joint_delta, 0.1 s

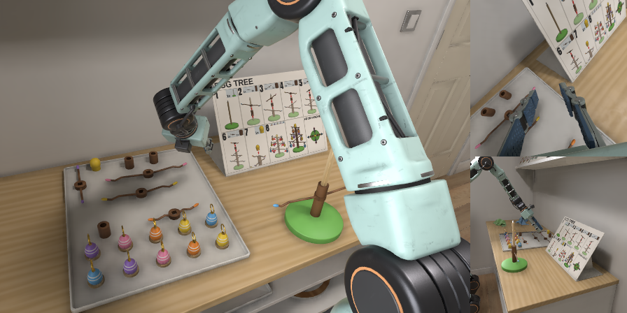R joints 6 43 23 103 88 -43 -59, 667 -10 911, 54 -40 -74, -60 -80 0, 48. Torso joints 355. Base. Camera -60 279 1424, 72 -41 -57, -45 -89 7

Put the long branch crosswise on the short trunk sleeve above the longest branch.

R445574509399538436494500 B500500500
